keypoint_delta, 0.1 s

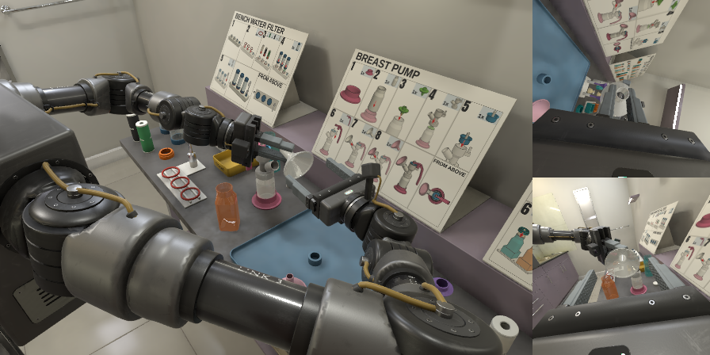R 64 458 636, -53 -5 84, 85 0 53, 91. L 19 457 714, 93 20 -31, 18 -98 -9, 19. Base. Camera 710, -3 59 81, 100 6 0

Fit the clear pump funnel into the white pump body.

R500500500 L496501496503500512507480504 B500500500
